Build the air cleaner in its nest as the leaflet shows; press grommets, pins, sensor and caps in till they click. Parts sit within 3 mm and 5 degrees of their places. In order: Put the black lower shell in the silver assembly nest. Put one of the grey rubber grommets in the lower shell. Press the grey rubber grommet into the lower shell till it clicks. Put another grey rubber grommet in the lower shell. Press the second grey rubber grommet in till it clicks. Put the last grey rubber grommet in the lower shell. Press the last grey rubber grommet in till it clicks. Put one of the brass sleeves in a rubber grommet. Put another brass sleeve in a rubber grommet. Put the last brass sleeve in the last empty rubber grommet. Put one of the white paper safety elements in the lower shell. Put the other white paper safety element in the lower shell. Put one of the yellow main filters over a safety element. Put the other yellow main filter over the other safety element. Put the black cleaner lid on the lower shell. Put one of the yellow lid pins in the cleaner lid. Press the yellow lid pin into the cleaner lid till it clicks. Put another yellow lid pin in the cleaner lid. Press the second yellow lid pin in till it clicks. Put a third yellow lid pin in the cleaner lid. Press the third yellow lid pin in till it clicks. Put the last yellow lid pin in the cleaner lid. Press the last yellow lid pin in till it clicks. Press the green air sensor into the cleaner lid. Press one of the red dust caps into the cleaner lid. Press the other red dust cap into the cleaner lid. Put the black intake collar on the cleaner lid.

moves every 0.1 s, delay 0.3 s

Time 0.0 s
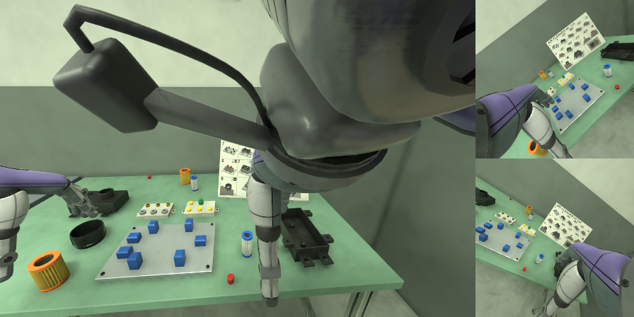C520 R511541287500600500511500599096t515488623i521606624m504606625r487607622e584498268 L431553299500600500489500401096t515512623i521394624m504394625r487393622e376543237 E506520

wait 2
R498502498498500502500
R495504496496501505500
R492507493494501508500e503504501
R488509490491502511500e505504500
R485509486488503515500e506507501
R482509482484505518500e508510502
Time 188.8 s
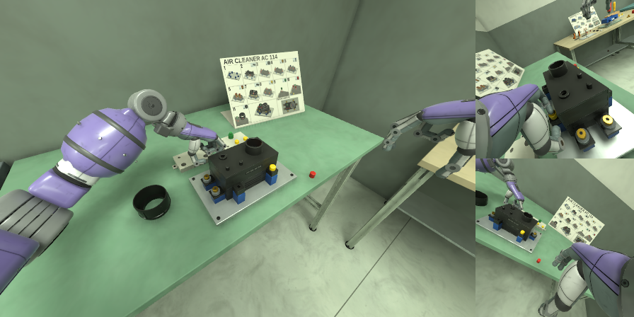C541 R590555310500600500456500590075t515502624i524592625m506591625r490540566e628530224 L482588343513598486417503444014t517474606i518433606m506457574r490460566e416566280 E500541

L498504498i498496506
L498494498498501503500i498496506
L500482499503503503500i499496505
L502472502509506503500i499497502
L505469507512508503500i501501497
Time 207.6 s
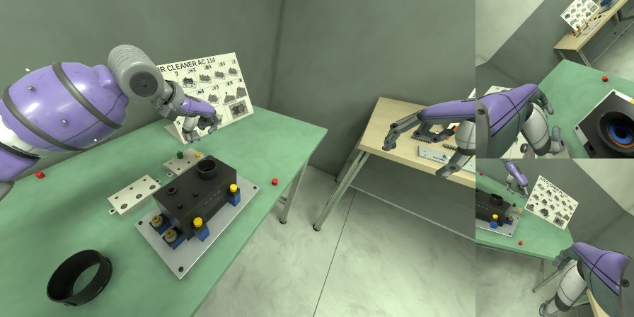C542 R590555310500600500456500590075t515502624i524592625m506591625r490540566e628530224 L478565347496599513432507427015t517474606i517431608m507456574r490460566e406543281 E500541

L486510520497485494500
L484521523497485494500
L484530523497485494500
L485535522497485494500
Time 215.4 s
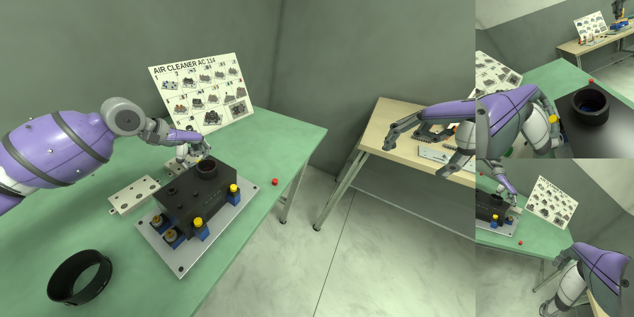C542 R590555310500600500456500590075t515502624i524592625m506591625r490540566e628530224 L475586337522597487437504422005t518468606i518439608m507455563r489457556e399555271 E500541

L501496500502500502500t499497498i501506497
L500497499503500502500t499499499i501504499
Lt499500499m500500501r501501501
Lm500500502r501501502
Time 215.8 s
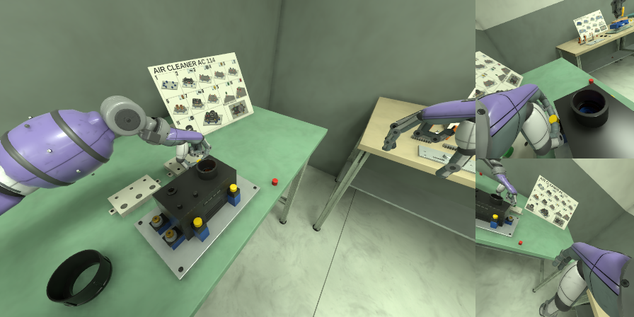C542 R590555310500600500456500590075t515502624i524592625m506591625r490540566e628530224 L475585336520597489437504422005t518468606i518439608m507455563r489457556e399555271 E500541

Lm500500503
Lr500501502
hold
hold
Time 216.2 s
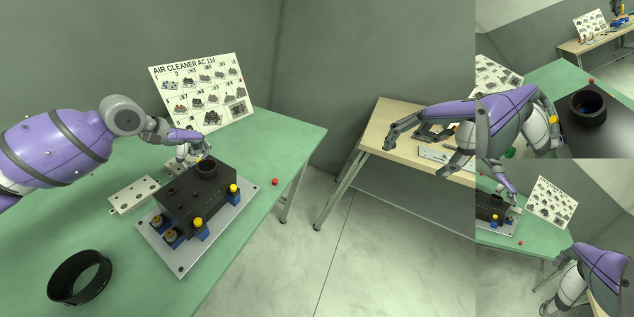C542 R590555310500600500456500590075t515502624i524592625m506591625r490540566e628530224 L475585336519598490437505422006t517469606i518440608m507455565r490458558e399554271 E500541

hold
L500500501501500501500
L500500502503500502500e499495501
hold
L499500500501500501500
hold
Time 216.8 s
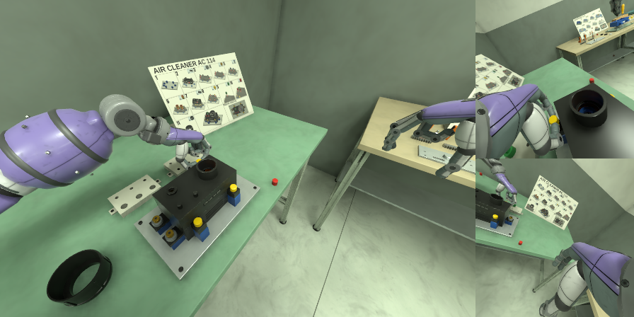C542 R590555310500600500456500590075t515502624i524592625m506591625r490540566e628530224 L475585336519598491437505422006t517469606i518440608m507455566r490459559e399554271 E500541

L500501500
L501502500
L500503500
hold
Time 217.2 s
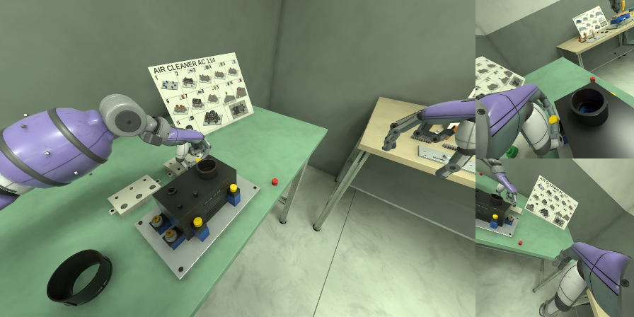C542 R590555310500600500456500590075t515502624i524592625m506591625r490540566e628530224 L475585337517598493437506422006t517469606i518440608m507455566r490459559e398553271 E500541

L499501499
L500501500
L501502501
hold
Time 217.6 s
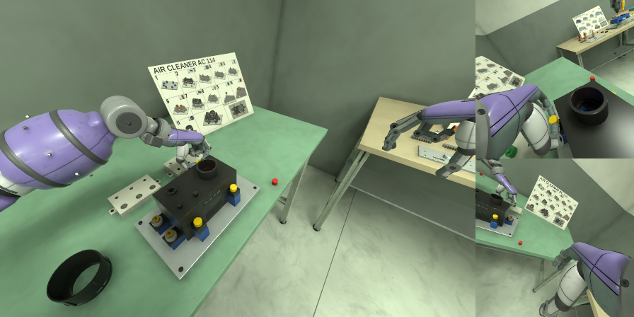C542 R590555310500600500456500590075t515502624i524592625m506591625r490540566e628530224 L475586337517598493437506422006t517469606i518440608m507455566r490459559e398554270 E500541

L500501500
hold
L500501500
hold
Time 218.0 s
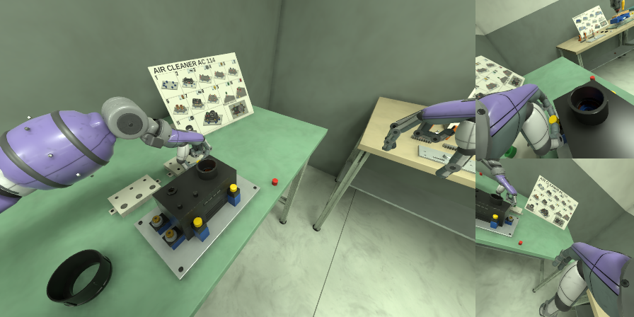C542 R590555310500600500456500590075t515502624i524592625m506591625r490540566e628530224 L475586337517598493437506422006t517469606i518440608m507455566r490459559e398554271 E500541

Lt501499499i500503498
hold
hold
L500502500
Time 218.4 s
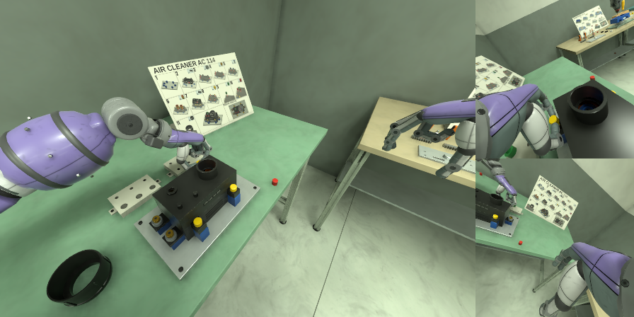C542 R590555310500600500456500590075t515502624i524592625m506591625r490540566e628530224 L475586337517598493437506422006t517469606i518440608m507455566r490459559e398554271 E500541

L500505500
L500507500t500498500
L500507500
Lt500497499i501504499m500500499r500499499
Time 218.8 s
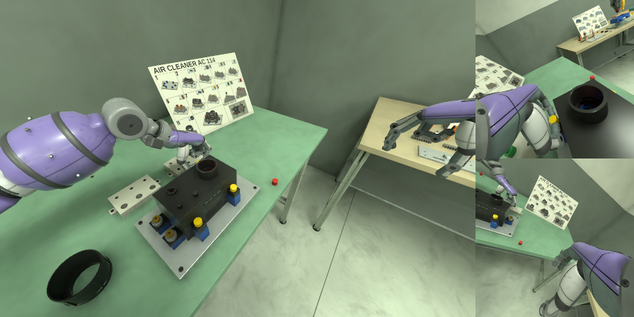C542 R590555310500600500456500590075t515502624i524592625m506591625r490540566e628530224 L475587337517598493437506422006t518469605i518440607m507455566r490459559e398554270 E500541

Lm500500498r500499498
Lt500497499i501506498m500500497
Lt500496498r500499498
Lt500497499i501505498
